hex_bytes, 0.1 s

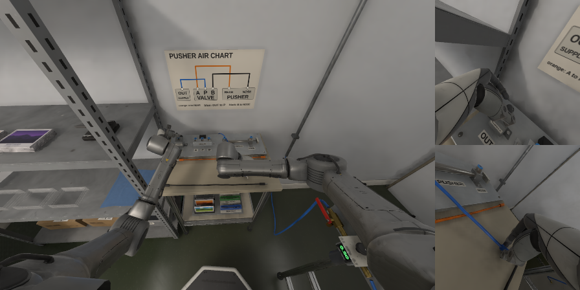R 149 643 446, 10 99 -10, 93 -6 38, 1, tips 16 37 135, 18 61 136, 7 49 67, -11 47 60. L -247 550 664, 49 56 67, 82 -2 -58, 5, tips 17 -35 122, 19 -66 124, 7 -47 80, -11 -44 71. Base. Head 3 44. Camera 667, 0 70 72, 100 0 0

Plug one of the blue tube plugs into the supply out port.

800800800800800800FFF800800800800800800800800800800800800800800800800800800F27800800800800800800800800800800800800800800800800800
